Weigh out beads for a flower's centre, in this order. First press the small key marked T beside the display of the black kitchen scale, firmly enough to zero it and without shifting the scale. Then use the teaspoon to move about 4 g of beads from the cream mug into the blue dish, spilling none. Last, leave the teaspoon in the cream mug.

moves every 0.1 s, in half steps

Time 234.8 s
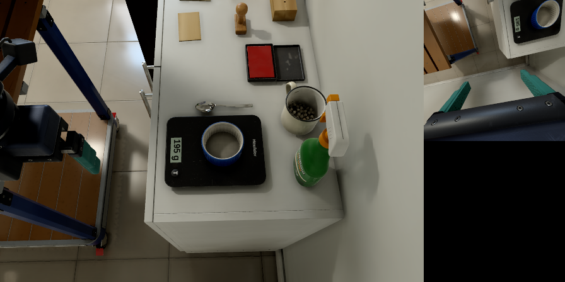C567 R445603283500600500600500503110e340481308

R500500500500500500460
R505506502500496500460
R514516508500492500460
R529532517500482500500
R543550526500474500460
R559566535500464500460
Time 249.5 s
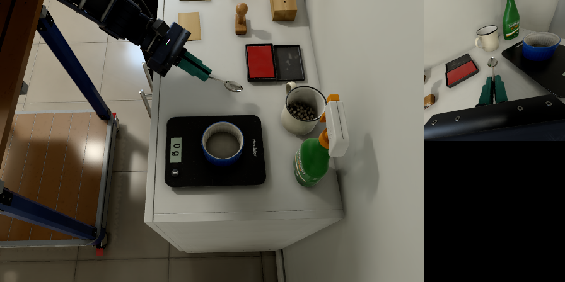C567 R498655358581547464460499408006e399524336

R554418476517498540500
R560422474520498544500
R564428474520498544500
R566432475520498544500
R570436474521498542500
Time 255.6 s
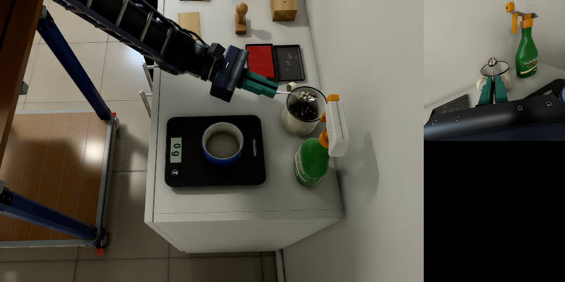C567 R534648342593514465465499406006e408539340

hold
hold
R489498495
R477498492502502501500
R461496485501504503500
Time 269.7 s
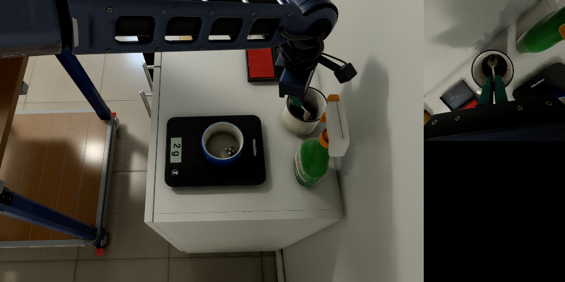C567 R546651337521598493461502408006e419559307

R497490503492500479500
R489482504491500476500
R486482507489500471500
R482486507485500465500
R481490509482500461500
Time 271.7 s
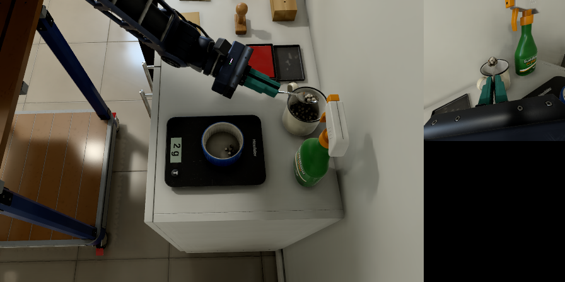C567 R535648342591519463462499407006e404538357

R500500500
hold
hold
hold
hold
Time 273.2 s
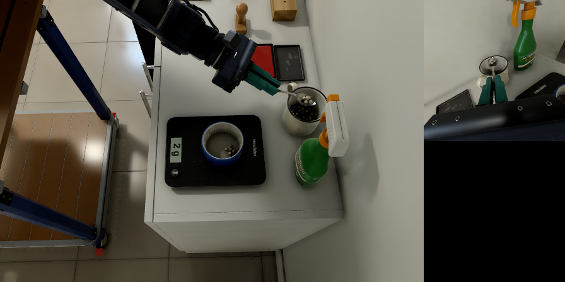C567 R534646342584542465462500408006e400531353

R502486501520500544500
R504484500519498541500
R506484501518498539500e500478436
R506484501518498539500
R507484499519500541500
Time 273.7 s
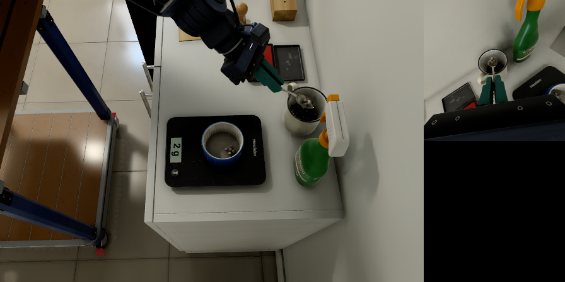C567 R535643342568567472461500408006e398525345

R506484501520498544500
R507484499520498544500
R508482497520498544500
R509482495521498542500
R510484493517500536500
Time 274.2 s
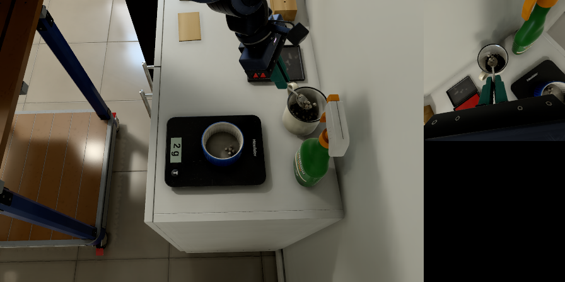C567 R537640342548586481462501408006e404530318

R509486495513500530500
R505492498509500519500
hold
hold
hold
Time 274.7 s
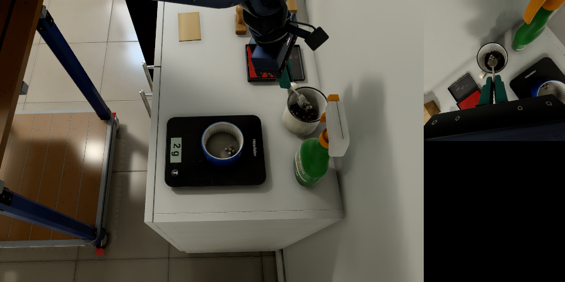C567 R538639341536593487461502408006e408536311

hold
hold
hold
hold
hold
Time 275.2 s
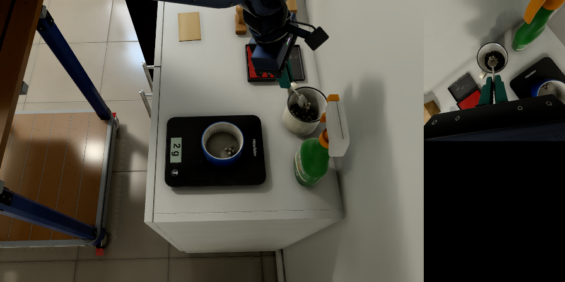C567 R538639341536593487461502408006e408536311

hold
R497502501496500494500
R495506502493500486500
R491510505489500475500
R488514503486500467500
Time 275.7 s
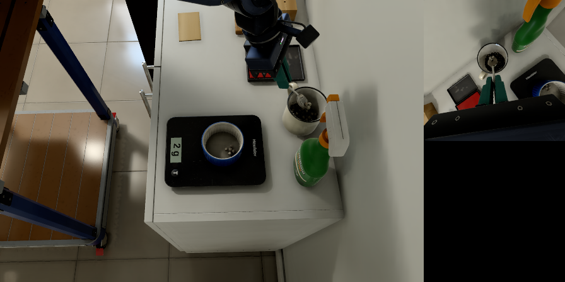C567 R537640341543589483461501408006e406533314

R487516505482500461500
R489516504481500459500
R492514503482500457500
R493512501481500459500e469482648
R492510503483500460500e474496637
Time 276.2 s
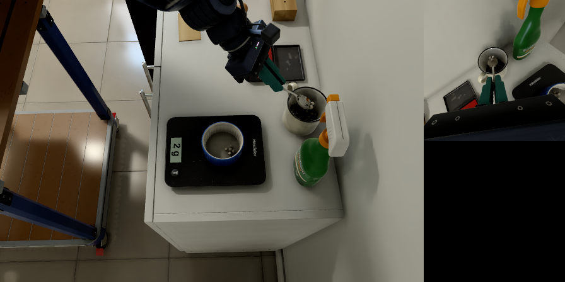C567 R535643342564572474462501408006e400525337

R493510501484500462500
R493512501482500461500
R494512504483500460500
R496510505482498457500
R500510504483498455500
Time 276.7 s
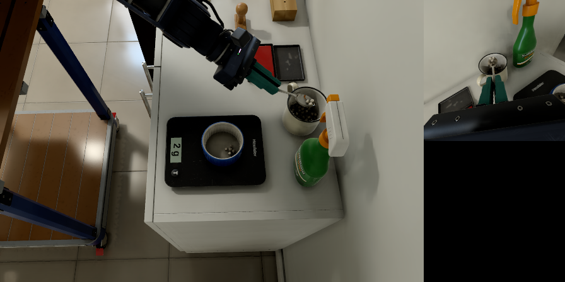C567 R534646342582546466462499408006e398528354

R503512503482498457500
R505512502482498457500
R504512502484500462500
R504508502488500468500
R502506501492500479500
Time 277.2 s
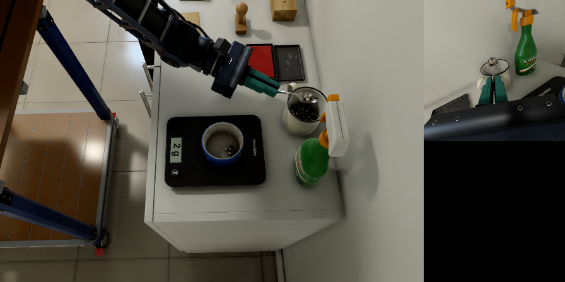C567 R535648343591519463462499407006e403538358

hold
R500502500498500495500
hold
hold
hold
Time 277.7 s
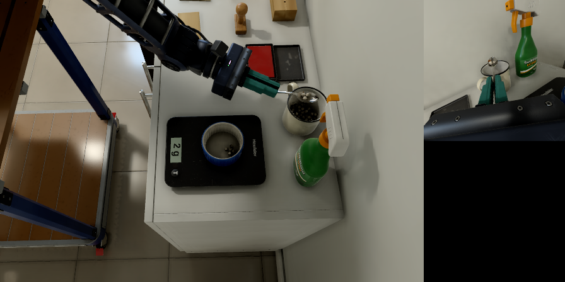C567 R535648343591516463462500407006e404540359

hold
hold
hold
hold
hold
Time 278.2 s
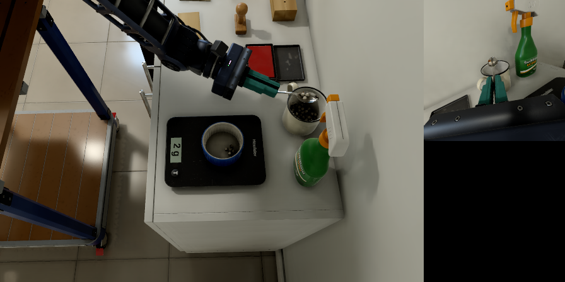C567 R535648343591516463462500407006e404540359

R489498495
R477496492e489484504
R459494484501502503500
R444494479502504505500
R427494472502504505500
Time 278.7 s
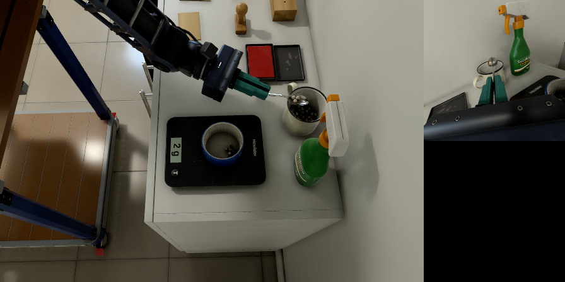C567 R528648340591517462461500408006e402536359

R415494469503506508500
R406496465503506508500
R404498464503506508500
R403502463503506508500e465452489
R403504463503506508500e467454492
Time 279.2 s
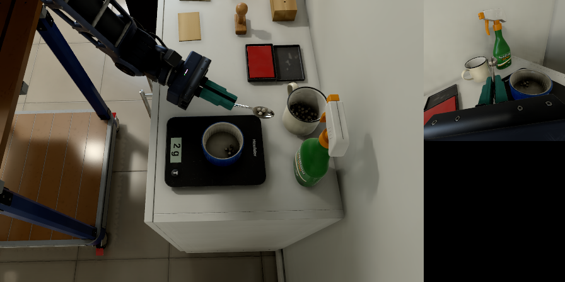C567 R509647333588523459458500409006e395526356

R403506463503506508500e469458491
R404508464504506506500e473462488
R414510466504504506500e477468488
R427510472504504506500
R444508479
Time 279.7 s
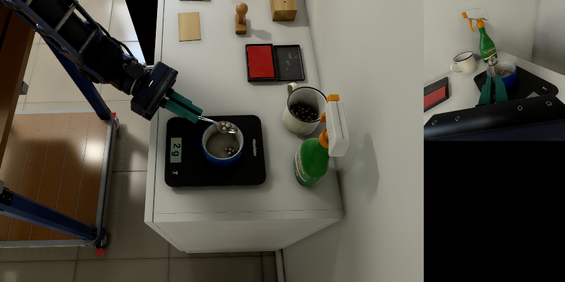C567 R491649327586528457455500410006e390519354

R458506486
R475504491501502503500
hold
hold
hold
hold
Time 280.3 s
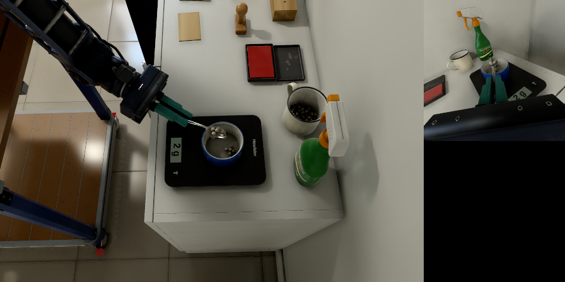C567 R487650325585529456454500411006e389517353

R503500499504500506500
R503498499507500514500
R503494497513500525500
R505492498518500534500
R504492495522500538500
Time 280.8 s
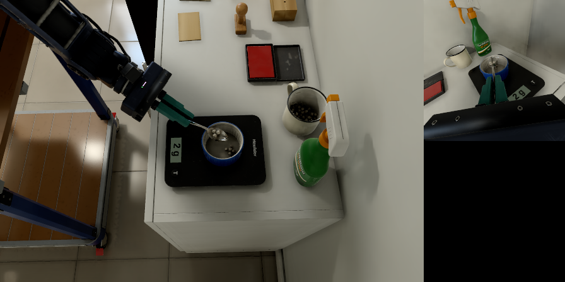C567 R488649325581541458454500411006e385512349

R505492498523500541500
R503492499523500543500e462464492
R503490499523500543500e466472513
R503492499519500537500e471486535
R506490501516500527500e478496549
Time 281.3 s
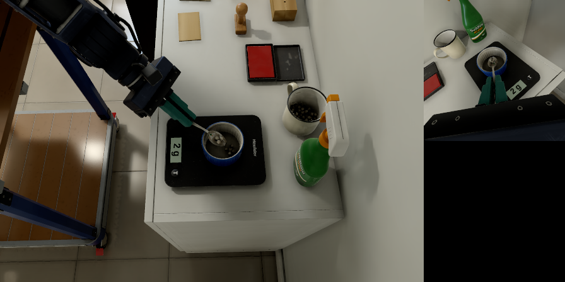C567 R488648324563570467454500411006e378505348

R509492500513500521500e488500536
R510492498510500517500e496498505
R511492496510500517500e504492462
R510494498512500518500e509486416
R509494495513500521500e512486385
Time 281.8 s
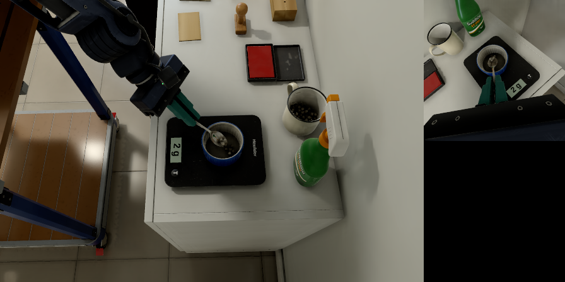C567 R490646324555579472454501411006e377505347

R506492496513498521500
R509490495514498524500
R511488496516498527500e517504363
R512486492518500532500e520514367
R517486492520500538500e525526369
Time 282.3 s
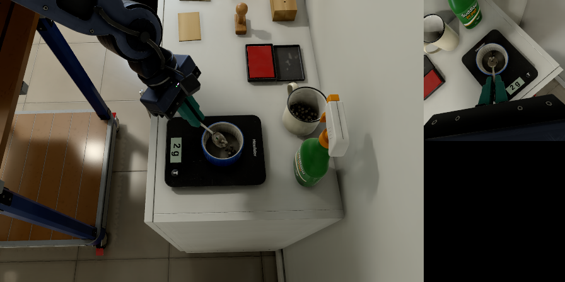C567 R493644322538590481453501412006e381504321

R520484489523500541500e533538372
R523484488525498542500
R523484488525498542500
R523484488525498542500e546568402
R523482488523500541500e548572416
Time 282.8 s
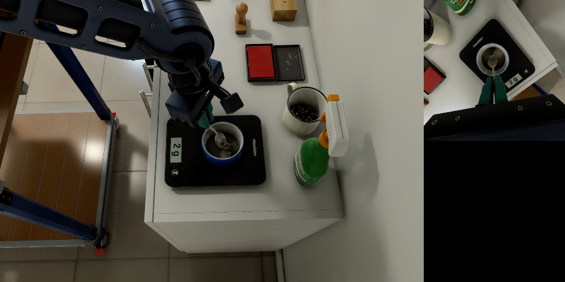C567 R497642320513599495453502412006e388513299

R521484487519500535500
R516488489515500526500
R510492493508500517500
R505496498505500509500
R502498501
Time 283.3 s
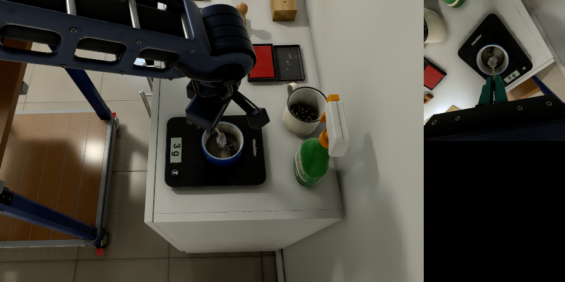C567 R500639319495600505453502412006e394523290

hold
hold
hold
hold
hold
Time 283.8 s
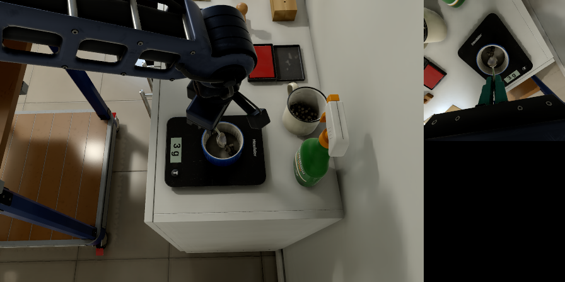C567 R500639319495600505453502412006e394523290

R497486501499500497500
R494468504497500497500
R494446508496500494500
R504432515495500491500
R537442530494498489500
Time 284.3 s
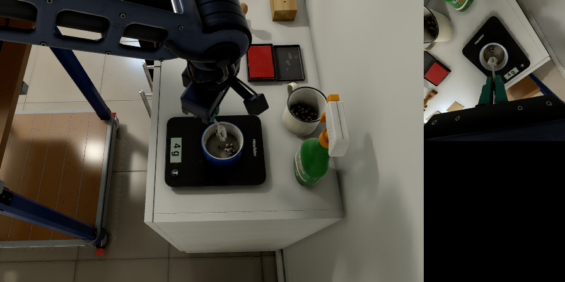C567 R499631320499600503453502412006e391519291

R576462545493494490500
R607480554495492491500
R621490558495492491500
R626494561496494489500
R626494561496494489500
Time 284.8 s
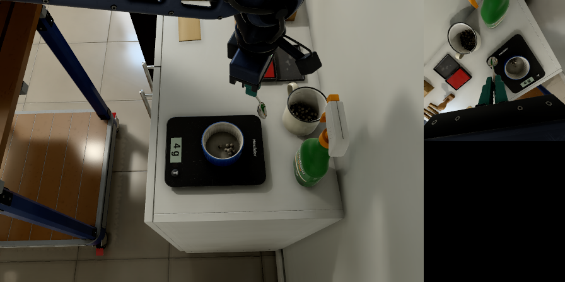C567 R521627331505600500458502409006e401529300

R617496557496494489500
R603496548496494489500
R581496538
R558498526498496495500
R535502515
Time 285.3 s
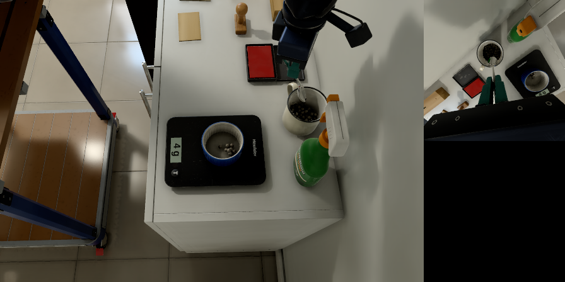C567 R539626339510599498461502408006e413545311

R516504507
R507504503
R502504501
hold
hold
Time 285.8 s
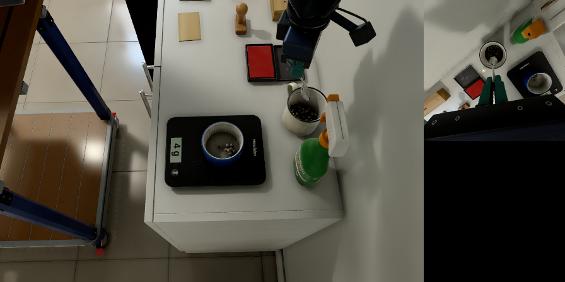C567 R540627340510599498461502408006e414548312

hold
hold
R503514499499500497500
R503530497498500495500
R506552496497500492500
R506564496495500491500
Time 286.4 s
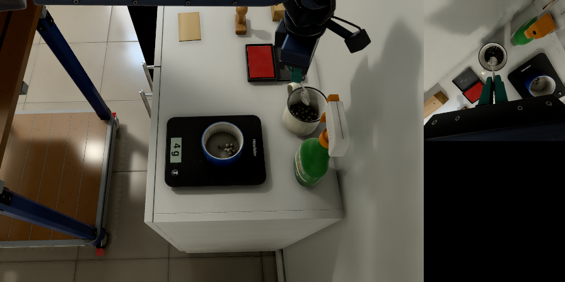C567 R541632340513599497461502408006e414548312

R506572496495500491500
R506568496495500491500
R509558495497500492500
R511544494497500492500
R513534495
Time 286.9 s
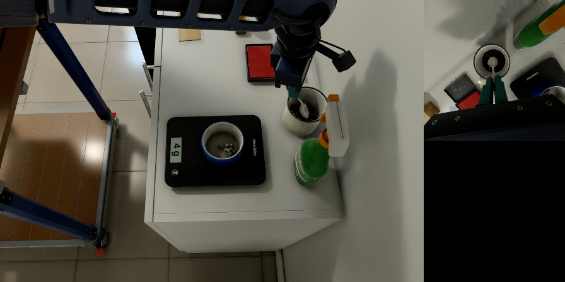C567 R543644339518598494461502408006e416551312

R513530495498500495500
R514528493
R511526494497500497500
R509518495
R505508498499500497500
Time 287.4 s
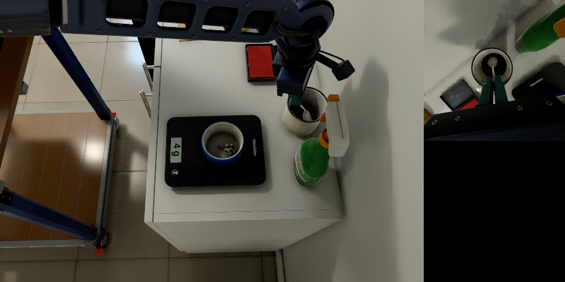C567 R545650338521598493461501408006e417554312

hold
R500500500
hold
hold
hold
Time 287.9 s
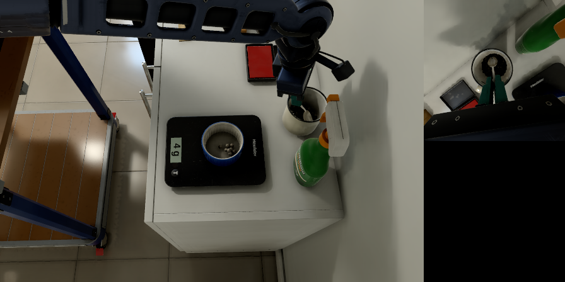C567 R545650338521597493461502408006e417554312

R500500500500500500514
R500500500500500500509
hold
hold
R500494500
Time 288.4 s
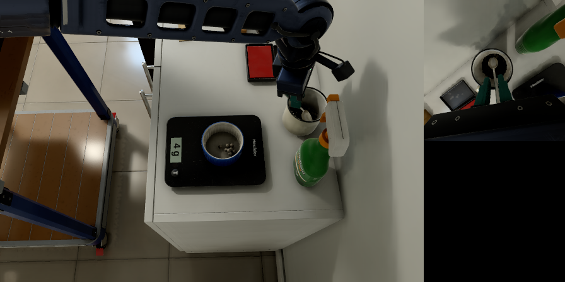C567 R545650338521597493461502408015e417554312

R500480500
R499460502
R495440502
R486426502500500500540e478452505
R466416507500500500540
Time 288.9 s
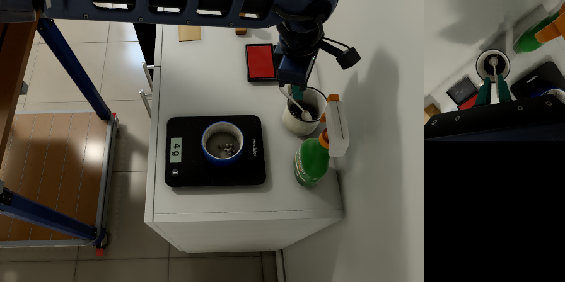C567 R544640338521597493462502408015e415550312

R448410510500500500540
R435412513500500500540
R433420512500500500540
R445438511499500502526
R460456506
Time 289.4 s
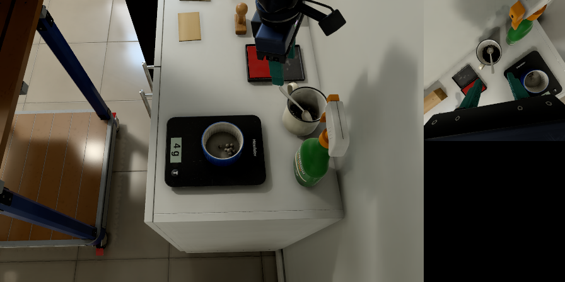C567 R533625340522597493461502408055e405532311

hold
hold
R497498501
hold
hold
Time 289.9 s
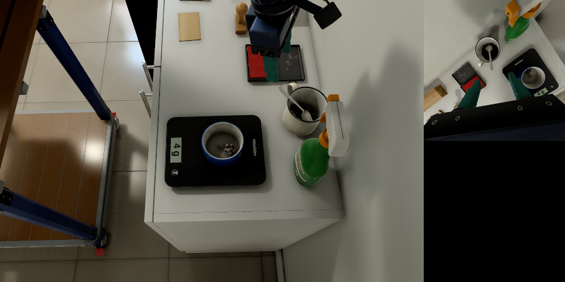C567 R531623340521597492461501408060e403529311

hold
hold
hold
hold
hold
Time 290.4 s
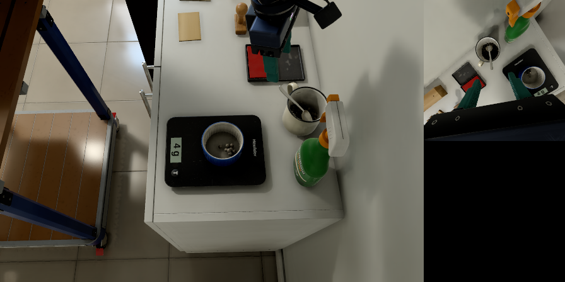C567 R531623340521597492461501408060e403529311

hold
hold
hold
hold
hold
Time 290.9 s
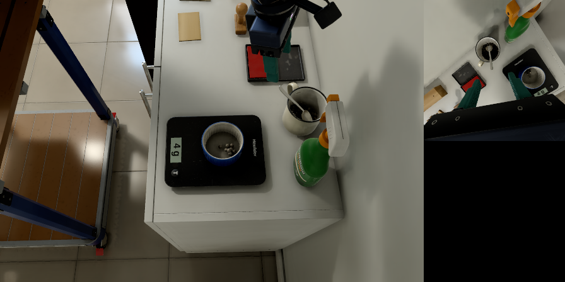C567 R531623340521597492461501408060e403529311

done
